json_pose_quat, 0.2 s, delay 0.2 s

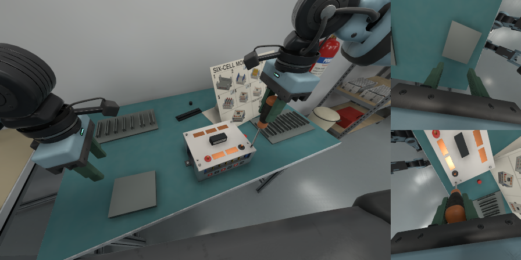R 429 -247 248, -1 0 -100, 100 0 -1, 29. L 371 195 192, -1 0 -100, -98 -21 1, 52. Base. Head -9 47. Camera 185 -12 477, 67 -10 -73, -15 -99 0
{"right": {"position": [0.429, -0.247, 0.248], "rotation": [0.005, -0.709, -0.705, 0.003], "gripper": 0.029}, "left": {"position": [0.371, 0.195, 0.192], "rotation": [0.002, 0.777, -0.630, -0.004], "gripper": 0.052}, "base": [0.000, 0.000, 0.000], "head": [-0.151, 0.821]}

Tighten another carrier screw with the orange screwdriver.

{"right": {"position": [0.429, -0.248, 0.254], "rotation": [0.003, -0.647, -0.762, 0.005], "gripper": 0.000}}
